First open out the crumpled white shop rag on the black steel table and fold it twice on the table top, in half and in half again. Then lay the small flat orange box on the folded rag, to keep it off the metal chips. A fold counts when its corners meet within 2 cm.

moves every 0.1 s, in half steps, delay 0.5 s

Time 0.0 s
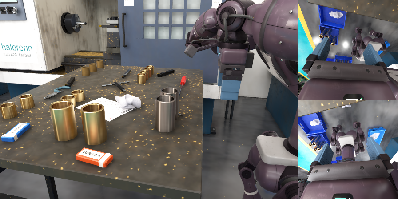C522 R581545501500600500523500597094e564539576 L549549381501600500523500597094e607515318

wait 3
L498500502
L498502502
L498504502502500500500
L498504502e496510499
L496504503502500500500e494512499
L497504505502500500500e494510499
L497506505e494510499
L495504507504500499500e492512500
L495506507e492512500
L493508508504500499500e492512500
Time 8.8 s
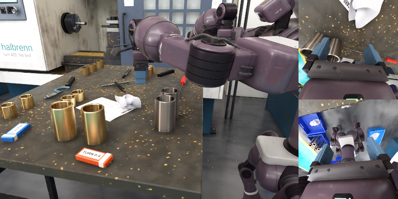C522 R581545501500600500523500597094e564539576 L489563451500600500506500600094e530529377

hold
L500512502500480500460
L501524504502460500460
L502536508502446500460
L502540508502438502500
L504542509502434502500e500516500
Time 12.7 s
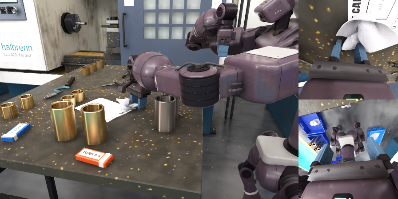C522 R581545501500600500523500597094e564539576 L486593458497600503434496575022e530544381

hold
hold
hold
hold
L496488499e498486502
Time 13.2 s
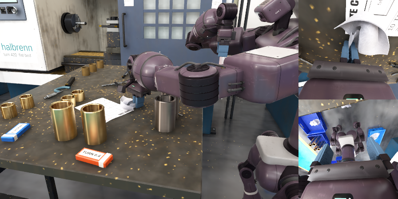C522 R581545501500600500523500597094e564539576 L487593458498600502434497575003e529544381

L489464498
L485444499500500498500
L490438500497502496500
L488434501497506496500
L486428501498512498500
L484418501500518500500
L484410503500524500500e493454516
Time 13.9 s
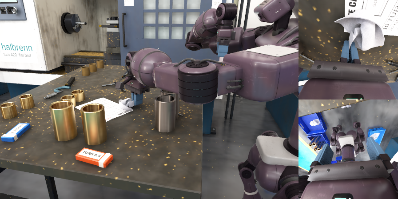C522 R581545501500600500523500597094e564539576 L485586458499600501434498575003e529540382

L486414511500542500500e493454524
L486422519498560500500e491460533
L490434531500578500500e490468541
L494446538500590500500
L495456542500596500500
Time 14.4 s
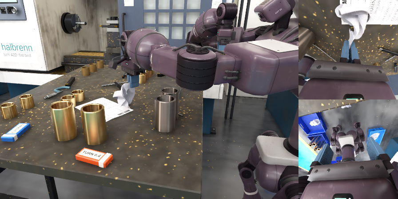C522 R581545501500600500523500597094e564539576 L481565458500600501444499583003e527531385

L495462542500596500500
L495466542500596500500
L495466542500596502500e497472546
L496466542500594502500e502456540
L498466537500586502500e502460538
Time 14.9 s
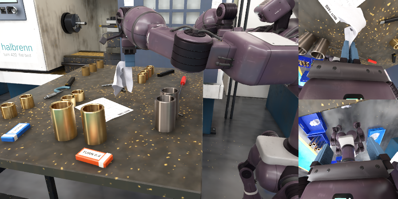C522 R581545501500600500523500597094e564539576 L478547467500600500520500598003e525523396

L498476529500568500500e501480533
L496488521500548500500e501492522
L498492511500526500500
hold
hold
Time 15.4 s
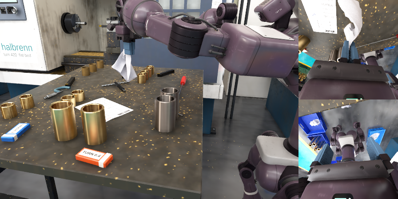C522 R581545501500600500523500597094e564539576 L477539477500600500582500557003e524514408

hold
hold
L500500500
hold
hold
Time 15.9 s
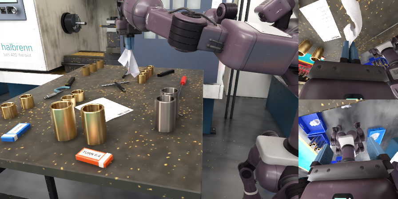C522 R581545501500600500523500597094e564539576 L477536480500600500593500537003e525513411

hold
hold
hold
hold
hold
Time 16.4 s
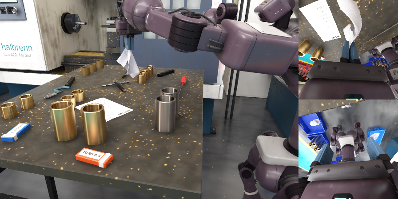C522 R581545501500600500523500597094e564539576 L477537480500600500593500537003e524513411

hold
hold
hold
hold
hold
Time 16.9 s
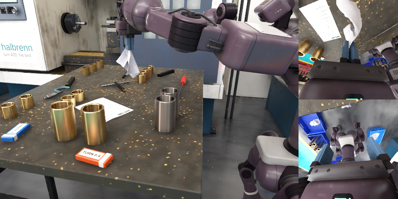C522 R581545501500600500523500597094e564539576 L477537480500600500593500537003e524513411

hold
hold
hold
hold
hold
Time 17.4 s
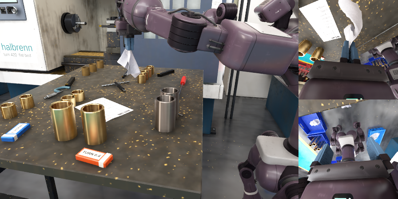C522 R581545501500600500523500597094e564539576 L477537480500600500593500537003e524513411

hold
hold
hold
hold
hold
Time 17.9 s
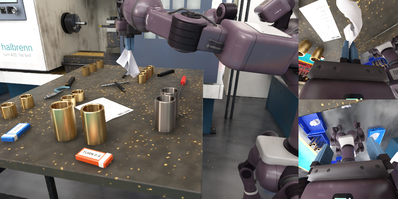C522 R581545501500600500523500597094e564539576 L477537480500600500593500537003e524513411

hold
hold
hold
hold
hold
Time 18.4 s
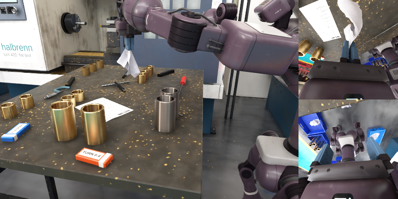C522 R581545501500600500523500597094e564539576 L477537480500600500593500537003e524513411

hold
hold
hold
L500526492491500504500
L503550483481500508500
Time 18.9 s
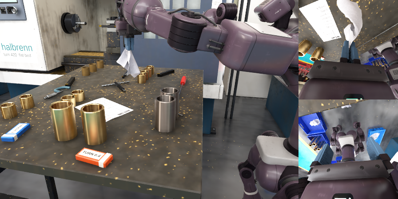C522 R581545501500600500523500597094e564539576 L477537480500600500593500537003e524513411

L506568482475500509500
L512566491473502510500e500506500
L529562512475502509500e501496514
L542550532479500508500e500498529
L546546545483500508500e500502539
L545546550485500505500e502494547
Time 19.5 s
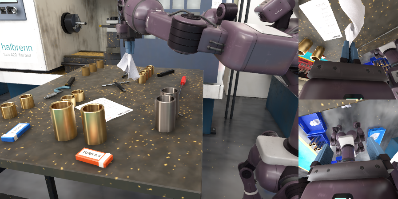C522 R581545501500600500523500597094e564539576 L477546477496599489592508537003e524516410

L547542549487500505500e504494548
L549542547487500505500e504504550
L547544547487500505500e508498556
L544550546487500505500e508500560
L544548546487500505500e508508560
